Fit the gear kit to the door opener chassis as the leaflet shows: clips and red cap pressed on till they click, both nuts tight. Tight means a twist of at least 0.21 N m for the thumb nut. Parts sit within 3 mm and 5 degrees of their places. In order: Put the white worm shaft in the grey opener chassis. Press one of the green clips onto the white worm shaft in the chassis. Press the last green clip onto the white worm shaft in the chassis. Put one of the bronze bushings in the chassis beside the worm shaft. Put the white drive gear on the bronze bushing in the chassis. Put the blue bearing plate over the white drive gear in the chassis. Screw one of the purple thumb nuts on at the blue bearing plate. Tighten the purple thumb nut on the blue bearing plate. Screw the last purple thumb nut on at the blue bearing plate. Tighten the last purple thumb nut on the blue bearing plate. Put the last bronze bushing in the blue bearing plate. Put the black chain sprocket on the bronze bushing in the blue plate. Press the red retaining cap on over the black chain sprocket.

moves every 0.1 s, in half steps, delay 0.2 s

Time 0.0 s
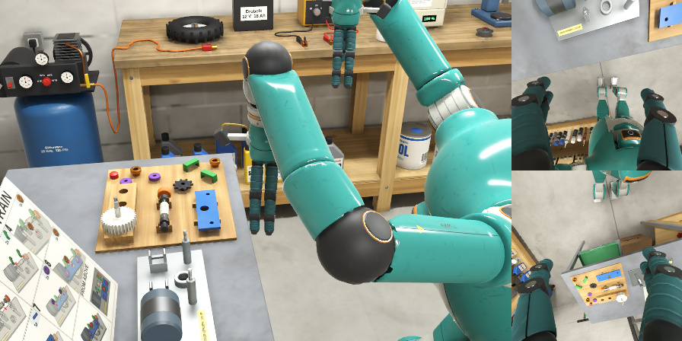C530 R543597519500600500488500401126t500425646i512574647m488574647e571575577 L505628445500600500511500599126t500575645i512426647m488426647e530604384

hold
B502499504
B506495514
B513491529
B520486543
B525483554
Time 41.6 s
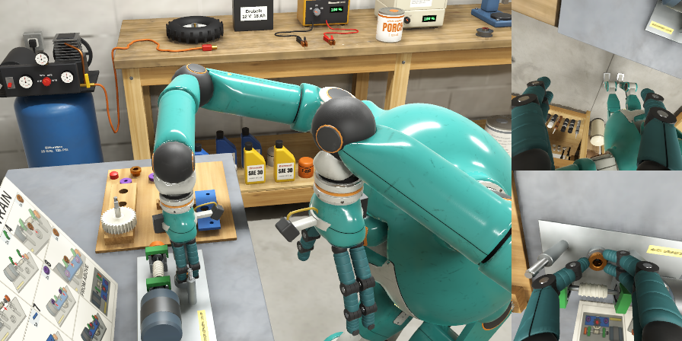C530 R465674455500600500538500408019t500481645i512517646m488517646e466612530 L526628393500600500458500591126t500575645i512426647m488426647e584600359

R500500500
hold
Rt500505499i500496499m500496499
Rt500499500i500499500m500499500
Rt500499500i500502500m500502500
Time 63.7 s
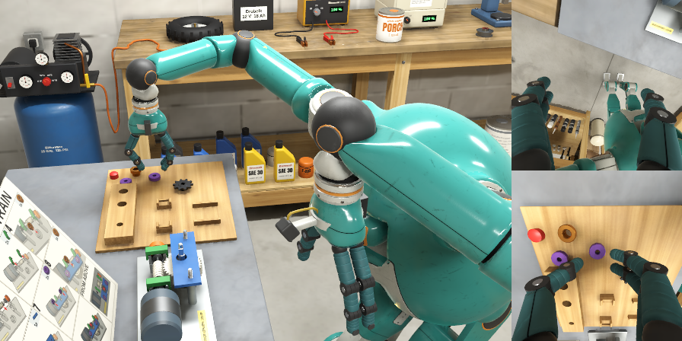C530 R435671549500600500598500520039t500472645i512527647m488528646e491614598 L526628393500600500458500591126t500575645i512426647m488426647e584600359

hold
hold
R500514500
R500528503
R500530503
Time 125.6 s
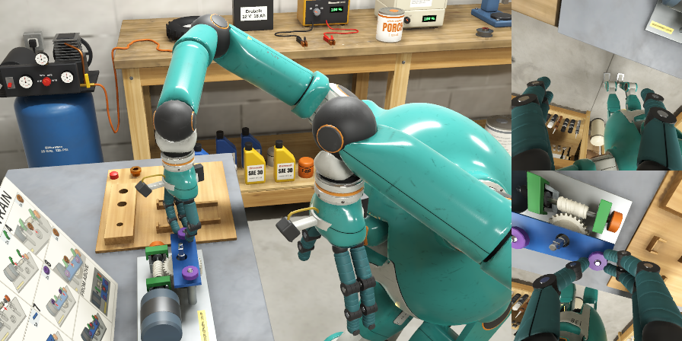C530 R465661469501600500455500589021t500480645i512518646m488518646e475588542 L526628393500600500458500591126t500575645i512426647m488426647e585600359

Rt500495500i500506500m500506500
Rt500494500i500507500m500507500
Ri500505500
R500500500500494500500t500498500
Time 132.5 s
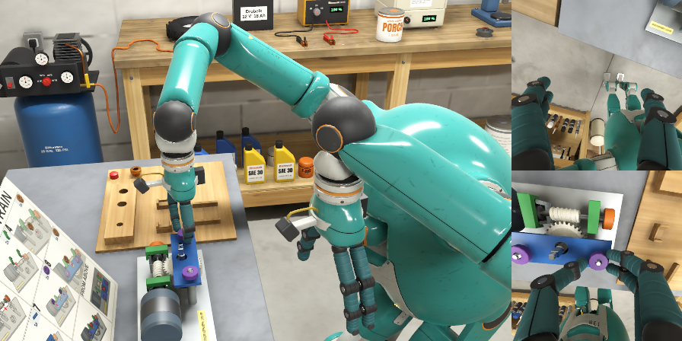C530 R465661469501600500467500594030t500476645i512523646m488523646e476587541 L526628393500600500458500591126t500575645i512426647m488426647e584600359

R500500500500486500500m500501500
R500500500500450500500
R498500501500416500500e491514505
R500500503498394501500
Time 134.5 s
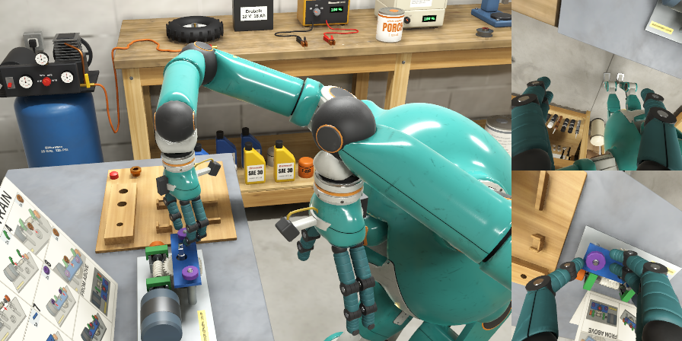C530 R465662469500600500569500428037t500473645i512526646m488526646e468604544 L526628393500600500458500591126t500575645i512426647m488426647e585600359

R498500501500378500500
R500500500500380500500e496512498
R500502500500380500500
R500500500500380500500e497510503
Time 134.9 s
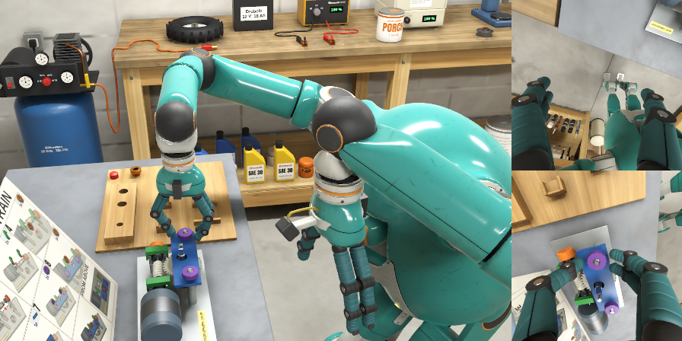C530 R465662469500600500600500509037t500473645i512526646m488526646e466608544 L526628393500600500458500591126t500575645i512426647m488426647e585600359

R501502502500382500500t500505500i500495500m500496500
R501500502500394500500
R500502500500418500500m500496500
R500500500500456500500t500504500i500495500m500496500
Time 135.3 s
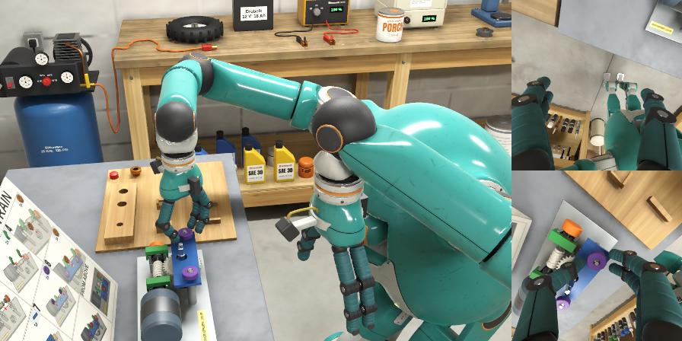C530 R465662469500600500557500582032t500475645i512524646m488524646e465610544 L526628393500600500458500591126t500575645i512426647m488426647e585600359

Rt500504500m500496500
Rt500499500i500496500m500496500
Rt500499500i500495500m500496500
R500500500500514500500i500500501m500496500
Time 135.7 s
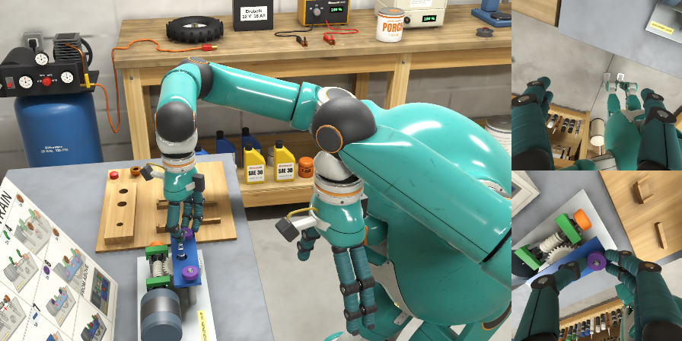C530 R465662469500600500532500595024t500478646i512519646m488520646e465612543 L526628393500600500458500591126t500575645i512426647m488426647e585600359

R500500500500548500500i500501500m500496500e504486502
R500500500500580500500m500496501
R500500500500600500500t500507498i500494498m500496499
R499500498500612500500t500513496i500489497m500493497e504486502
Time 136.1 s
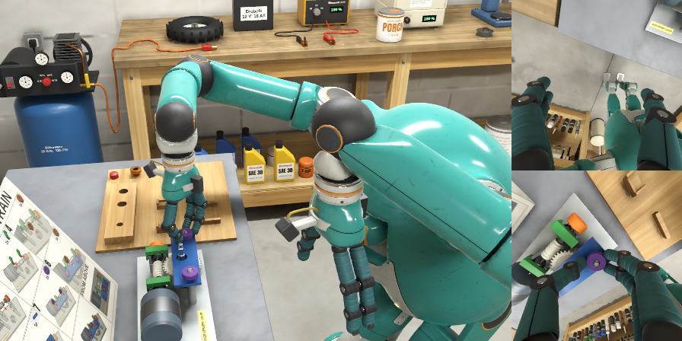C530 R465662469500600500560500580024t500477646i512519647m488516647e465610544 L526628393500600500458500591126t500575645i512426647m488426647e584600359

R498500501500616500500t500512496
R498498501500616500500t500513496i500490497m500492497
R500500500500614500500t500515495i500488496m500490496e506484500
R500500500500614500500t500517493i500486495m500489495
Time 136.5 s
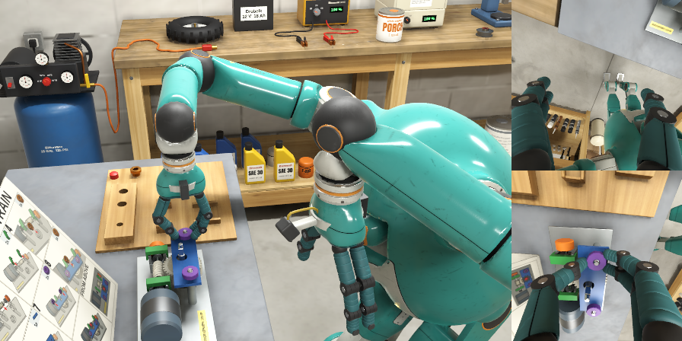C530 R465662469500600500598500519021t500479645i512517647m488516646e466608544 L526628393500600500458500591126t500575645i512426647m488426647e585600359

R501498502500614500500t500518492i500485494m500487494
R501498502500616500500t500520491i500483493m500486494e506484500
R501498502500614500500
R503498503500614500500e507482502
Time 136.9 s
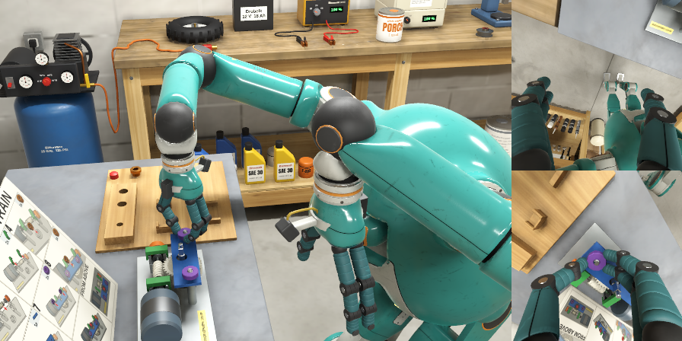C530 R465662469500600500572500431020t500480645i512517646m488515646e467605544 L525628393500600500458500591126t500575645i512426647m488426647e584600359

R503498503500616500500
R503498500500614500500e509478498
R503498500500614500500
R504498499500614500500
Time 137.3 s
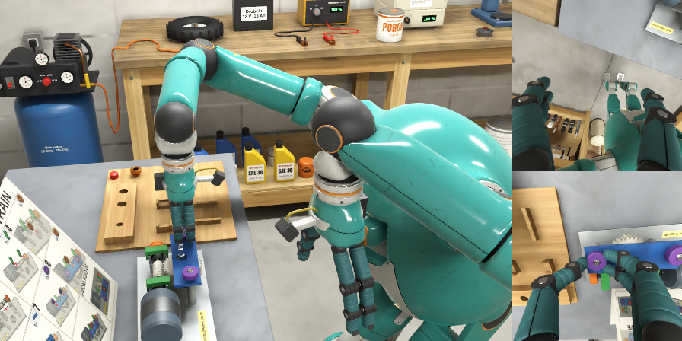C530 R464662469500600500496500400019t500480645i512517646m488515646e469601544 L525628393500600500458500591126t500575645i512426647m488426647e584600359

R503498497500614500500e509480498
R503498497500614500500
R503496497500614500500
R503496497499614498500e510480497
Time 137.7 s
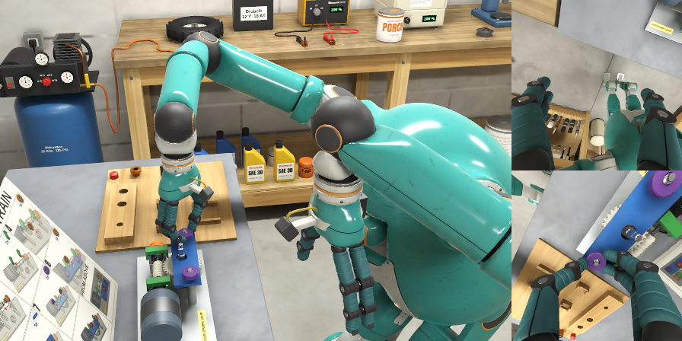C530 R465662469500600500429500430020t500480645i512517646m488515646e470598544 L525628393500600500458500591126t500575645i512426647m488426647e584600359

R502498496500614500500
R502498496498610501500
R502496496498602501500e510480497
R500498497500586500500
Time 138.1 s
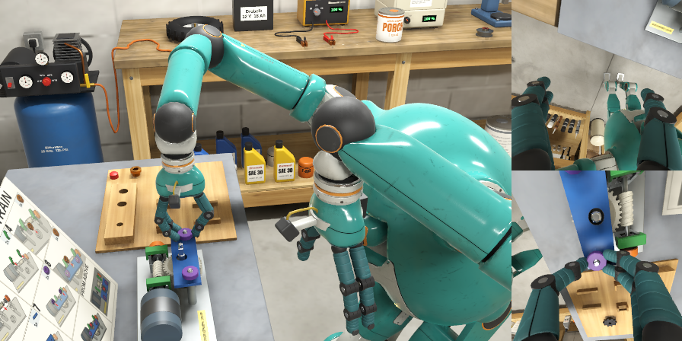C530 R465662469500600501400500506020t500480645i512517646m488515646e472594543 L526628393500600500458500591126t500575645i512426647m488426647e584600359

R499496496500566500500
R499496496500554500500
R500496497498550501500e509486498
R499496498498544501500
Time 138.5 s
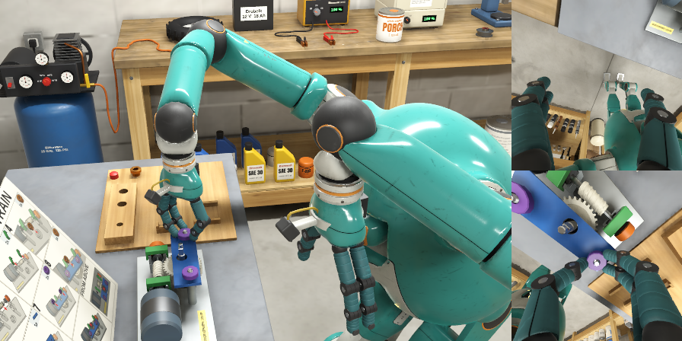C530 R465662469500600501420500560020t500480645i512517646m488516646e473591542 L526628393500600500458500591126t500575645i512426647m488426647e585600359

R499496498500532500500
R499496498500520500500
R500498500500516500500
R503498500500516500500i500485494m500483493
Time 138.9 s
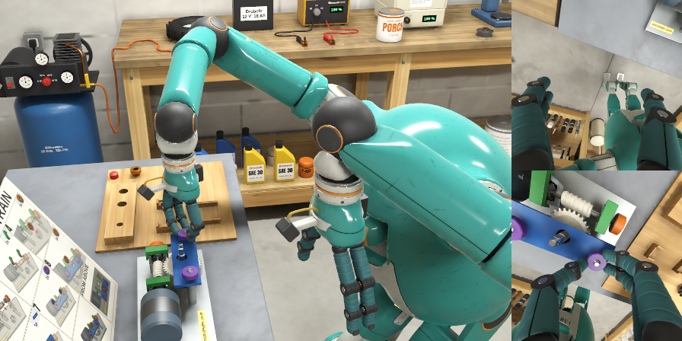C530 R465662469500600500439500580020t500480645i512516646m488517646e475589542 L526628393500600500458500591126t500575645i512426647m488426647e584600359

R503496500500518500500
R503498500499522498500
R503498500499534498500
R503498500500536500500e507486496
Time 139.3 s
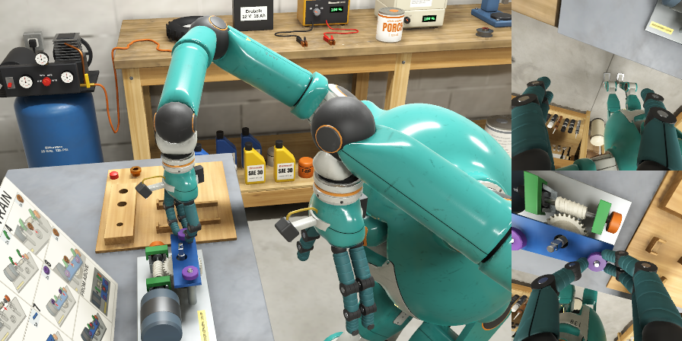C530 R465662469500600500449500586019t500480645i512514646m488517646e475589542 L525628393500600500458500591126t500575645i512426647m488426647e584600359

R504498502500522500500
R504498502500508500500i500488495m500482493
R501500502500500500500
L501498502
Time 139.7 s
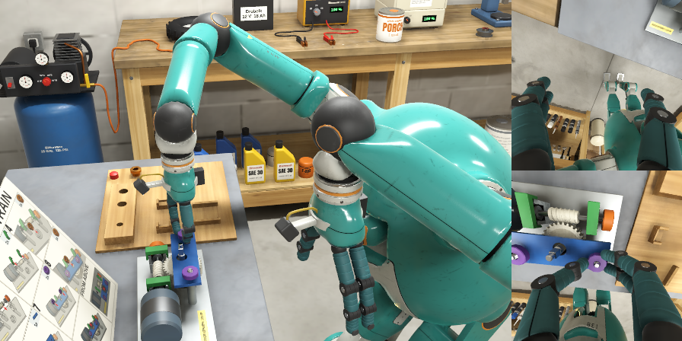C530 R464662469500600500466500594019t500480645i512514646m488517646e476587542 L525628393500600500458500591126t500575645i512426647m488426647e585600359

hold
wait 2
Rt500516494i500490496m500484494
Rt500507498i500496499m500493498
Rt500499500i500501500m500501500
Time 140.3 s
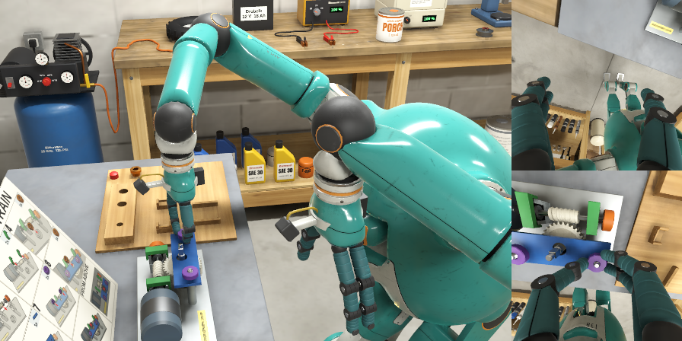C530 R464662469500600500465500594020t500479645i512514646m488518647e476587542 L525628393500600500458500591126t500575645i512426647m488426647e585600359

Rt500498500i500502500m500502500
Rt500497500i500503500m500503500
Rt500497500i500503500m500503500
Ri500503500
Rt500500499
R500498500t500502500
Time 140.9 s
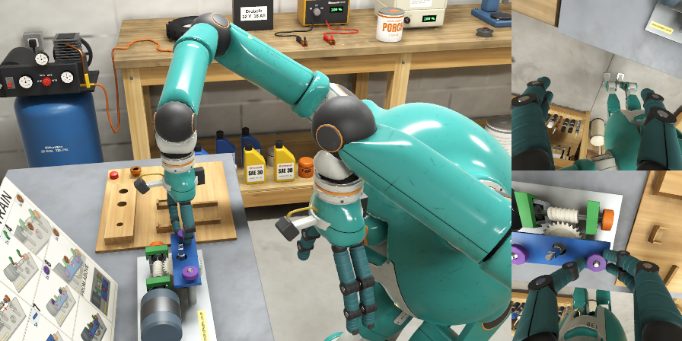C530 R465662469500600500466500594028t500475645i512518646m488522647e476587542 L526628393500600500458500591126t500575645i512426647m488426647e585600359

R500482500t500502500
R498464501i500501500m500501500
R485456526t500499500i500504500
R467458560500498500500t500498500i500505500m500502499
R453472590500496500500t500496501i500506501m500504500e509504579
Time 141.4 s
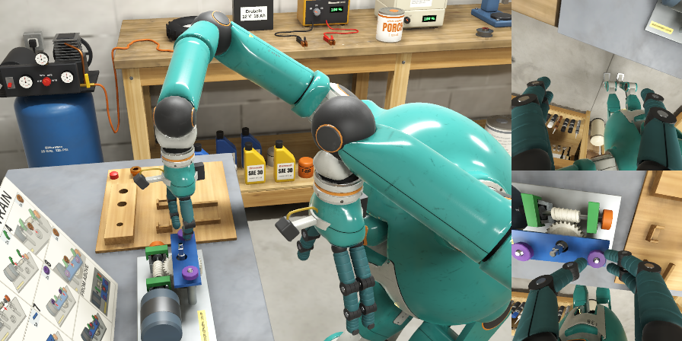C530 R465658469500600500466500594027t500477645i512519646m488522647e476586542 L525628393500600500458500591126t500575645i512426647m488426647e585600359

R448488605500496500500i500505500e512512587
R446502609502496499500
R448510608502494499500t500498500
R448518608501494502500t500499500
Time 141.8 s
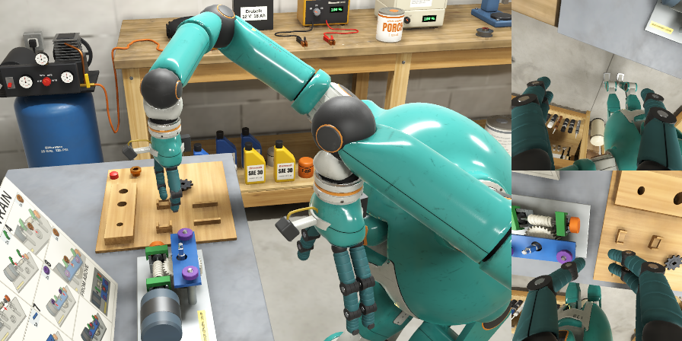C530 R454652489500600499463501593035t500474646i512525647m488526647e479589563 L526628394500600500458500591126t500575645i512426647m488426647e584600359

R446520609501494502500
R446518609501494502500e521528564
R445518608502494499500e521526556
R446518606502494499500e519526547
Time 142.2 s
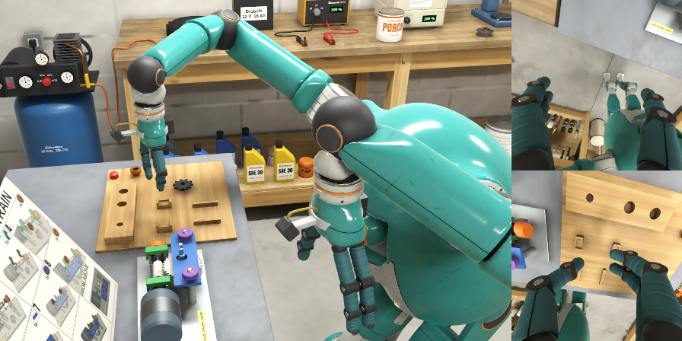C530 R443656513500600499459501591037t500473646i512526646m488526647e482596579 L526628394500600500458500591126t500575645i512426647m488426647e585600359

R446522606501496502500e518526543
R448522605501496502500
R451526603501496502500
R456532587
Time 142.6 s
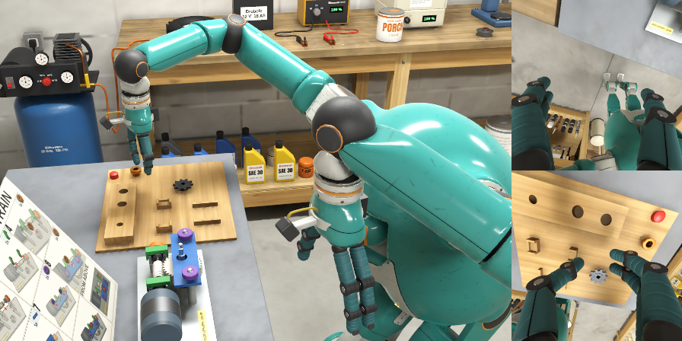C530 R433659533500600500456501590037t500473646i512526646m488526647e486601586 L525628393500600500458500591126t500575645i512426647m488426647e585600359

R466534568500498500500
R478534542
R490532522
R497522508
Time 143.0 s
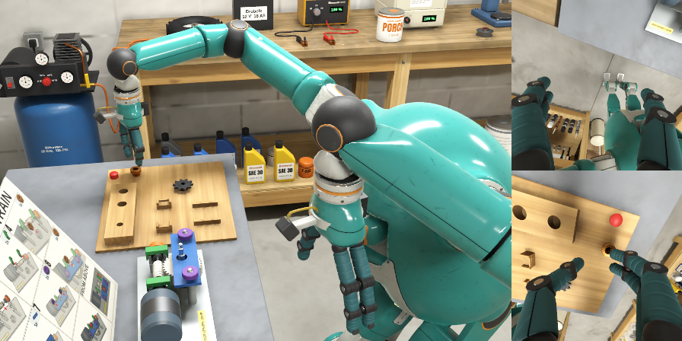C530 R423667553501600499454501589037t500473646i512526646m488526647e487606591 L525628393500600500458500591126t500575645i512426647m488426647e585600359

R498510501501500502500
hold
R500500500
hold
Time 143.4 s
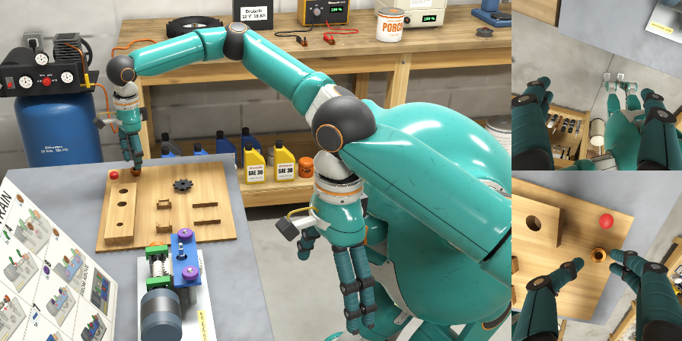C530 R422671555500600500454500589037t500473646i512526646m488526647e487607592 L526628393500600500458500591126t500575645i512426647m488426647e585600359

R498510501
R498526501
R498530501
R500524500
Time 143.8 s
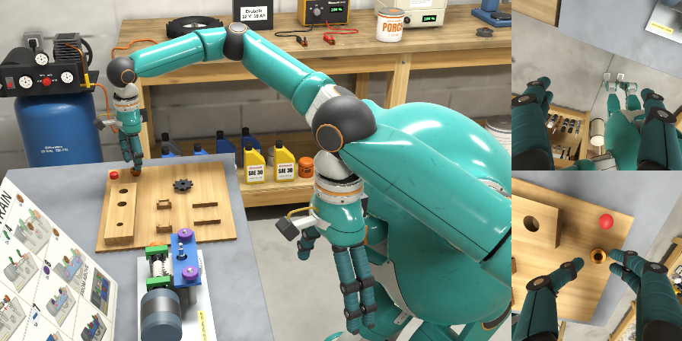C530 R422673555500600500454500589037t500473646i512526646m488526647e487607591 L526628393500600500458500591126t500575645i512426647m488426647e585600359

R500516500
hold
hold
Rt500503500i500498500m500497500
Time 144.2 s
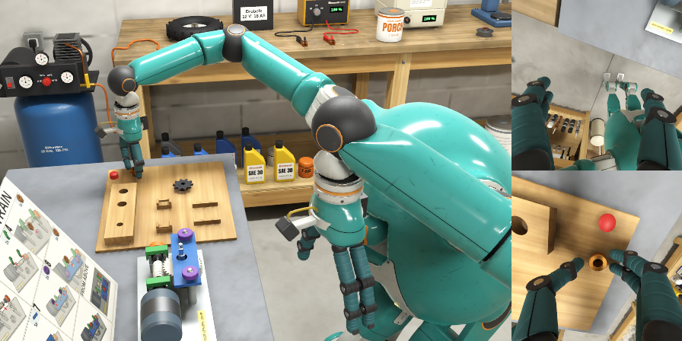C530 R422677555500600500454500589037t500473646i512526646m488526647e487608591 L526628393500600500458500591126t500575645i512426647m488426647e585600359

Rt500505500i500496500m500495500
Rt500505500i500496500m500495500
Rt500505500i500496500m500495500
Rt500505500i500496500m500495500
Rt500505500i500496500m500495500
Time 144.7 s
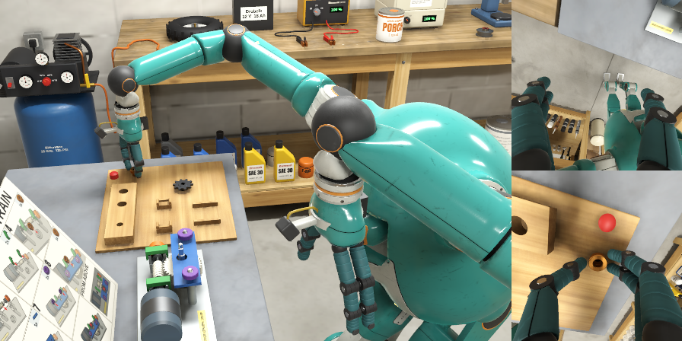C530 R422677555500600500454500589028t500477646i512523646m488522647e487608591 L526628393500600500458500591126t500575645i512426647m488426647e585600359

Rt500505500i500496500m500495500
Rt500500499i500496501m500500499
Rt500499499i500496500m500500499
Rt500504499i500499500m500496499
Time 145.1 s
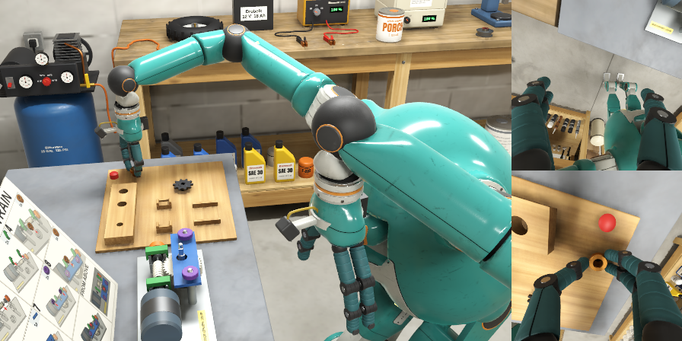C530 R422677555500600500454500589021t500481646i512519646m488519647e487608591 L526628393500600500458500591126t500575645i512426647m488426647e585600359

Rt500509498i500498499m500493499
Rt500511497i500496498m500492498
hold
R500498500i500494498m500492497
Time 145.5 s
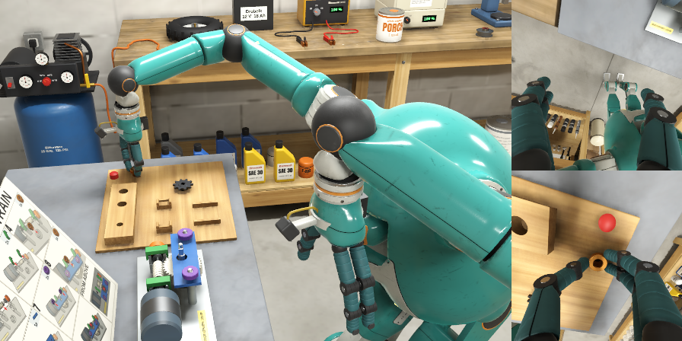C530 R422677555500600500454500589020t500482646i512518647m488519647e487608591 L526628393500600500458500591126t500575645i512426647m488426647e585600359

R502484499
R503462495500498500500m500491497
R514448470500492500500t500509497e503482495
R527442440500482500500i500494498e500476487
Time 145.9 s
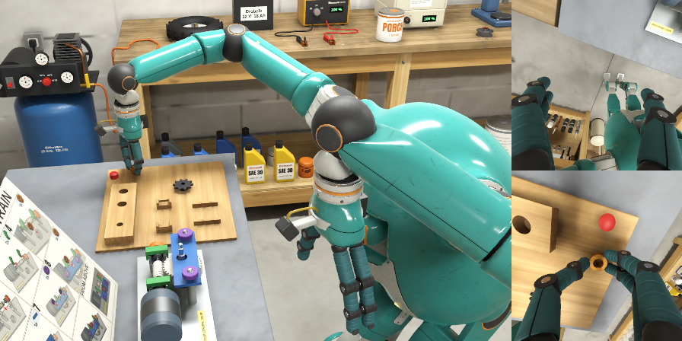C530 R422674555500600500454500589019t500482646i512518647m488518647e487608592 L525628393500600500458500591126t500575645i512426647m488426647e585600359

R539446414500472500500t500510497e493476480
R546456400500466500500e487478472
R547466394502462499500e483472462
R547470392500458500500t500510496m500490497
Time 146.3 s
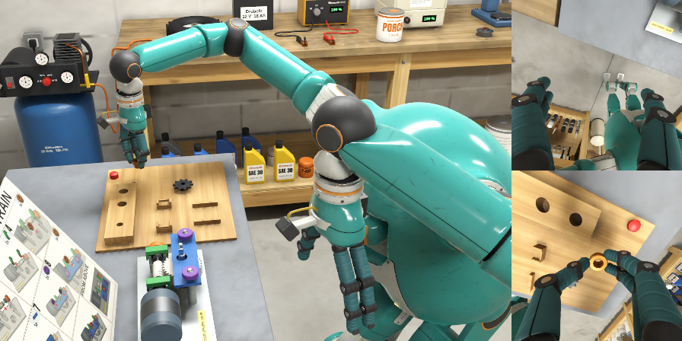C530 R429663541500600500440500580019t500482646i512518646m488518647e487603589 L526628393500600500458500591126t500575645i512426647m488426647e585600359

R547472389499454498500i500493498
R545474390499452498500
R545476390499450498500i500493497
R547476392500450500500e481468429
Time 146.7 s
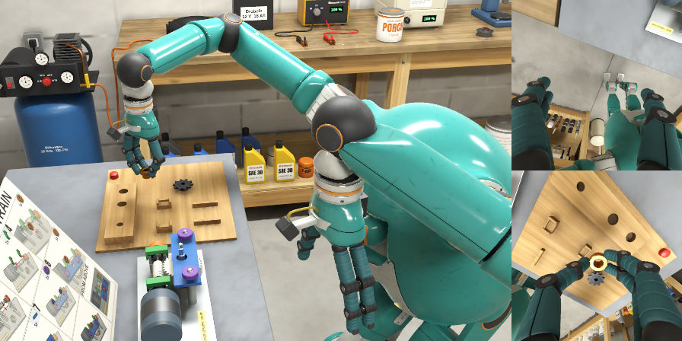C530 R439656517500600500418500557019t500482646i512518646m488518647e482598580 L526628393500600500458500591126t500575645i512426647m488426647e584600359

R547476389500450500500e483468422
R546474387500450500500e484474416
R547476389499452498500e487480414
R548476390499456498500e493480411
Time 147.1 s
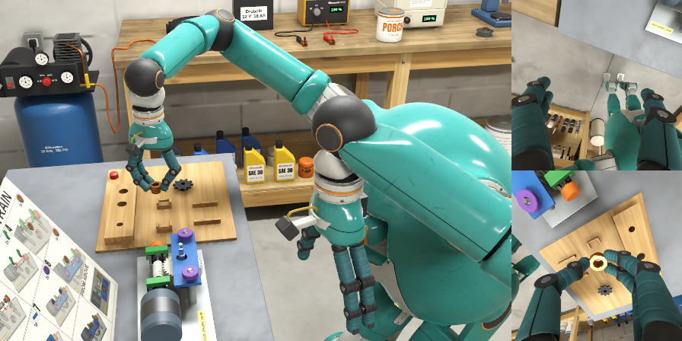C530 R450651491500600501402499518019t500482646i512518646m488518647e477590560 L526628393500600500458500591126t500575645i512426647m488426647e585600359

R548480393498460501500e496484412
R547484394498464501500e500488411
R540498408499472498500e502496419
R533510425499480498500
